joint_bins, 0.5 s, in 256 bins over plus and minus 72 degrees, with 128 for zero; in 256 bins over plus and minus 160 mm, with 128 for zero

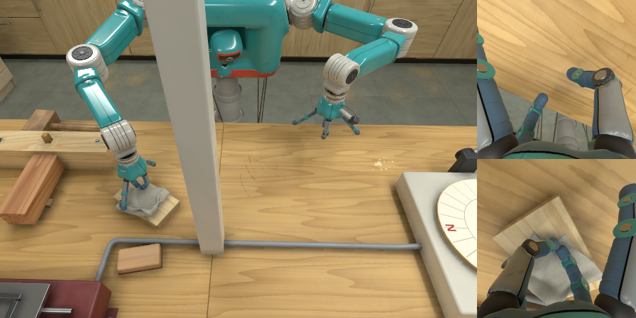R joints 76 39 -74 61 86 -81 -36, 581 -237 885, 0 -1 -100, 30 95 -1, 0, tips 0 -5 123, 86 0 116, 0 8 123, -86 0 117. L joints 61 73 -53 113 -90 93 39, 420 332 979, 0 1 -100, 97 -22 0, 38, tips 0 26 123, 96 0 109, 0 -26 123, -95 0 110. Torso joints 456. Camera 1118 84 1642, -65 -2 -76, -3 100 0

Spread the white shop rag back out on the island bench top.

129 129 129 129 128 127 128 0 128 128 128 121 128 131 128 128 128 129 128 129 128 128 128 128 128 128 128 78 128 128 128 128 128 128 128 128 128 128 128 128 128
